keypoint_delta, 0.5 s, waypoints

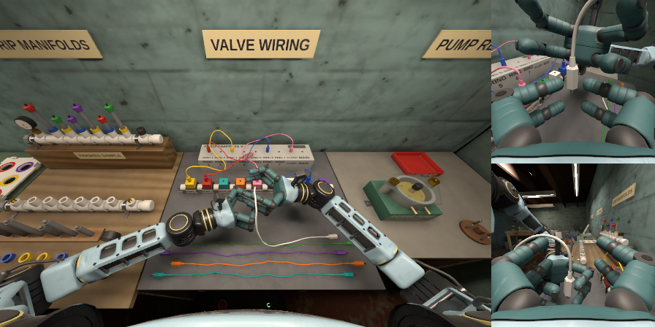R 13 382 247, -96 -27 -5, -6 2 100, 64, tips 19 -40 123, 19 40 124, -19 40 123, -19 -40 124. L 34 455 241, 92 7 39, 40 -10 -91, 22, tips 19 19 109, 19 -19 109, -19 -19 109, -19 19 109. Base. Head 0 49. Camera 591, 0 75 66, 100 0 0

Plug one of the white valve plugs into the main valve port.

R500500500501499495501499504i500501499m500501500r500500500 L506500502502500496498500504t500501499i500500500m500500500r500500500 B500500500
